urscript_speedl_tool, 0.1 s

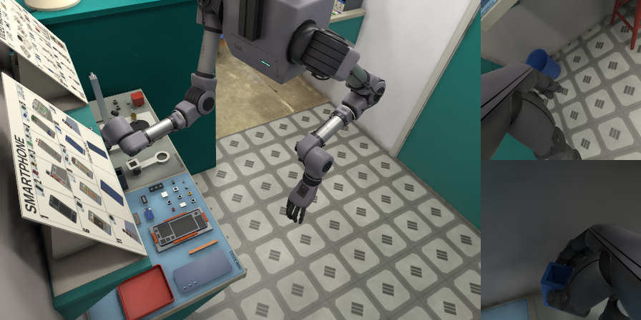R -508 893 722, -24 79 -57, -97 -19 15, 30, tips 14 25 124, 23 70 125, 5 70 125, -12 41 59, -27 38 54. L 277 1032 740, 31 94 16, 73 -34 59, 96, tips 15 12 123, 26 -105 124, 5 -106 125, -16 -106 122, -40 -102 103. Base. Camera 1857, 4 73 68, 100 -5 0

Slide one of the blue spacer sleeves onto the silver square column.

speedl(in_tool([-0.049, 0.057, -0.164, -0.43, 0.22, -0.50]), a=5) # right
rq_move(214) # right
set_thumb([0.000, 0.000, 0.000]) # right
set_index([0.000, 0.000, 0.000]) # right
set_middle([0.000, 0.000, 0.000]) # right
set_ring([0.000, 0.000, 0.000]) # right
set_little([0.000, 0.000, 0.000]) # right
speedl(in_tool([0.000, 0.000, 0.000, 0.00, 0.00, 0.00]), a=5) # left
rq_move(0) # left
set_thumb([0.000, 0.000, 0.000]) # left
set_index([0.000, 0.000, 0.000]) # left
set_middle([0.000, 0.000, 0.000]) # left
set_ring([0.000, 0.000, 0.000]) # left
set_little([0.000, 0.000, 0.000]) # left
set_base([0.000, 0.000, 0.00])
